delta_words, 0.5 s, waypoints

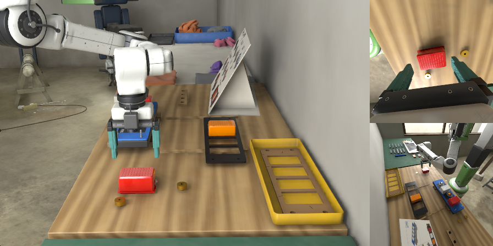R -134 435 981, 0 100 0, 100 0 -2, 94. Base. Camera 533, -1 35 94, 100 3 0

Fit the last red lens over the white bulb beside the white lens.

R down 30 near 10 tipaway 0 B500500500
